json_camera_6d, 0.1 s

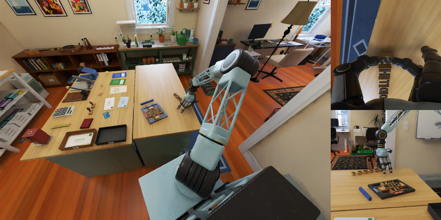R 236 -35 1153, -5 70 71, -87 32 -38, 32, tips 0 -29 157, 30 100 174, 0 26 160, -30 104 172. Camera 846, 0 -68 -74
{"arm": {"position": [0.236, -0.035, 1.153], "rotation": [0.494, 0.637, -0.592, -0.868, 0.323, -0.377], "gripper": 0.032, "thumb": [0.000, -0.029, 0.157], "index": [0.030, 0.100, 0.174], "middle": [0.000, 0.026, 0.160], "ring": [-0.030, 0.104, 0.172]}}

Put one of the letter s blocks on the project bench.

{"arm": {"position": [0.236, -0.035, 1.154], "rotation": [0.494, 0.637, -0.592, -0.868, 0.322, -0.378], "gripper": 0.035, "thumb": [0.000, -0.032, 0.157], "index": [0.030, 0.100, 0.173], "middle": [0.000, 0.028, 0.160], "ring": [-0.030, 0.104, 0.173]}}
